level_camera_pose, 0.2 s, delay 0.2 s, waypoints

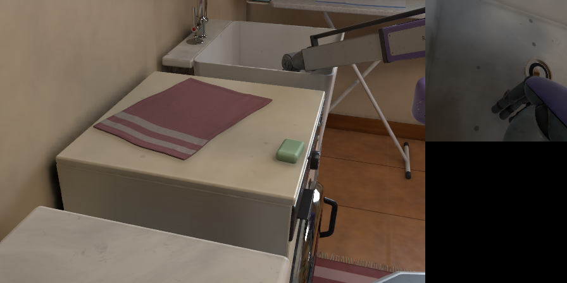R 273 832 1677, 27 89 -36, -54 45 71, 54, tips 15 12 122, 21 81 123, 4 81 123, -13 81 119, -28 82 106. Camera 1448, 0 48 88, 100 0 0
R568708669527589464446545571054t500500500i500500500m500500500r500500500l500500500

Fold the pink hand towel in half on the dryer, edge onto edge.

R568707670527589464446545571054t500501500i500502500m500502500r500502500l500502499
